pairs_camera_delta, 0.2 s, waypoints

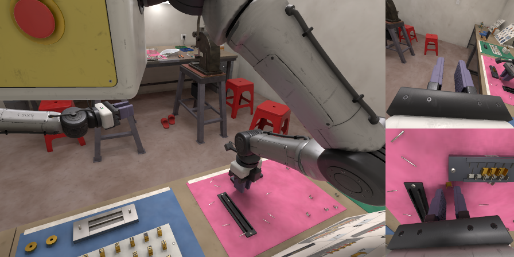R 166 191 723, -3 86 51, 81 -28 52, 18. L -230 -69 761, 77 -30 56, 64 41 -65, 24. Base. Camera 554, 3 -86 -51

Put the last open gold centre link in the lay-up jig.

R: position x=+1 y=+4 z=+3 | L: position x=+0 y=+0 z=+0 | base forward=+0 left=+0 turn_left=+0.0
